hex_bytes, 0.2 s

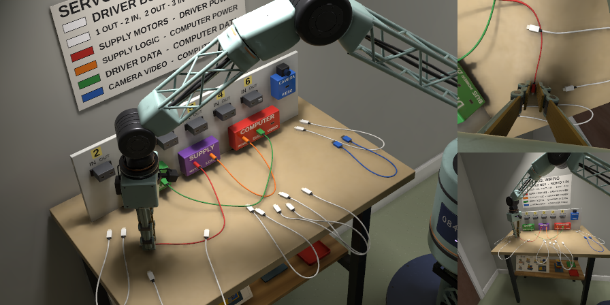R -293 1168 1092, -7 100 0, 5 0 -100, 19. Base. Camera 1198, -5 64 77, 100 8 0

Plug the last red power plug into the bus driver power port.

80F800857800800800E4D800800800
